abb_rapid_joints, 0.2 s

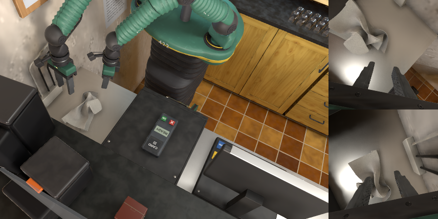R joints 1 48 -3 76 5 50 -2, 626 -214 1060, 12 2 -99, -5 -100 -3, 52. L joints -27 45 13 94 -9 30 -12, 477 -135 1016, 12 -19 -97, -81 -59 2, 42. Torso joints 780. Base. Camera 997 412 1966, -50 -22 -84, -55 83 11
T_ROB_R: MoveAbsJ [0.6,47.7,-2.8,75.8,4.6,49.5,-2.1], vmax, fine, tool0;
T_ROB_R: g_MoveTo 52.0;
T_ROB_L: MoveAbsJ [-26.5,44.9,13.3,93.9,-8.5,30.2,-11.8], vmax, fine, tool0;
T_ROB_L: g_MoveTo 42.2;
Set_torso [780.0];
Set_base [0.0,0.0,0.0];

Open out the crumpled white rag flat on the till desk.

T_ROB_R: MoveAbsJ [0.7,51.1,-3.0,71.2,4.6,49.9,-1.7], vmax, fine, tool0;
T_ROB_L: MoveAbsJ [-27.6,50.1,15.5,89.2,-13.8,28.5,-9.9], vmax, fine, tool0;
Set_torso [781.0];
Set_base [0.0,-0.1,0.0];
